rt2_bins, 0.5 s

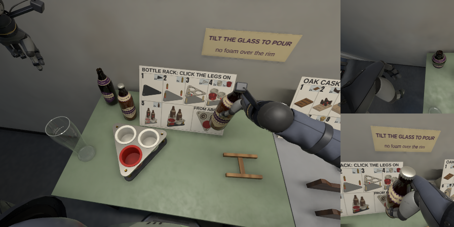R 522 -134 1114, 20 48 -85, 92 -38 0, 58, tips 15 11 124, 22 83 126, 3 85 126, -13 81 122, -28 77 109. L 524 537 1226, -20 -11 -97, -71 -67 22, 30, tips 15 -24 124, 24 -69 126, 6 -70 125, -10 -40 66, -21 -39 60. Base. Head 9 54. Camera 123 11 1598, 57 9 -81, 15 -99 0

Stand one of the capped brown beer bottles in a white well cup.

0 83 213 133 128 128 142 141 128 128 128 128 128 128 128 128 128 128 128 128 128 128 128 132 135 133 129 127 124 175 128 128 128 128 128 128 128 128 128 128 128 128 128 128 128 128 128 128 128 128
